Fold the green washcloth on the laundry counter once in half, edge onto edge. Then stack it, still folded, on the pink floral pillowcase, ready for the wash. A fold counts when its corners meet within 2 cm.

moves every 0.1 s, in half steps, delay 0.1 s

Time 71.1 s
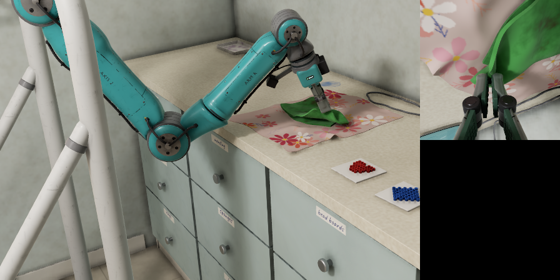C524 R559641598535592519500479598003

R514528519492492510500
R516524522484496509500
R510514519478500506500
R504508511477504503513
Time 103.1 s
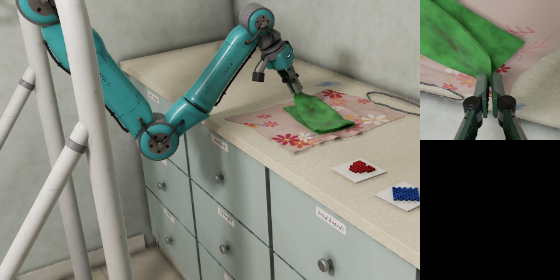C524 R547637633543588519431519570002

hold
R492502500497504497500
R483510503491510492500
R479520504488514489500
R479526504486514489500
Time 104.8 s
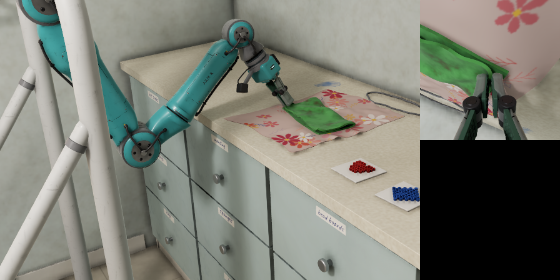C524 R540646635553585499444536575011

R493482503
R493476505502500498503
R487470505510502500500
R476464505518504500504
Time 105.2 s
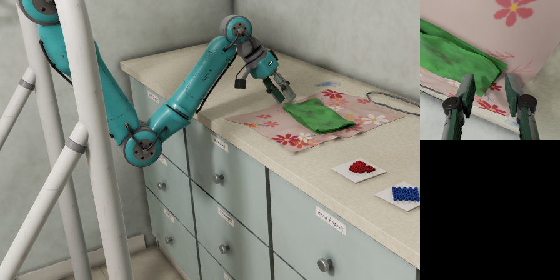C524 R539642636553585500444535575037

R467458503525504499500
R457452501529506498503
R447452497529510496500
R442456494526512495500
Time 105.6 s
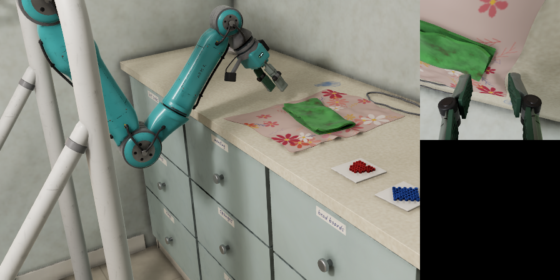C524 R531633636555583514448520583044

R449466491519512496500
R459476491515510497500
R477488493
hold
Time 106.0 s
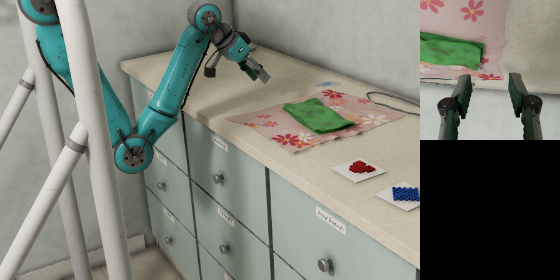C524 R521627635558578521456510589044

R498498500500500500500
hold
hold
hold
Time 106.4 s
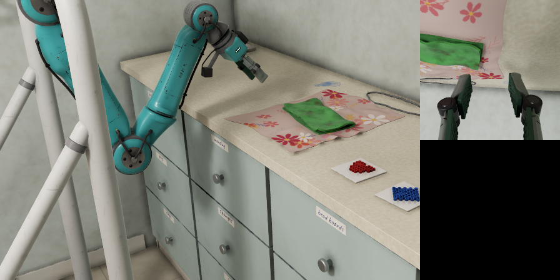C524 R520627635558578521456509589044

hold
hold
hold
hold
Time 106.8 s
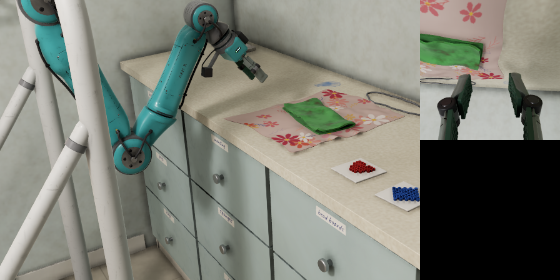C524 R520627635558578521456510589044

done
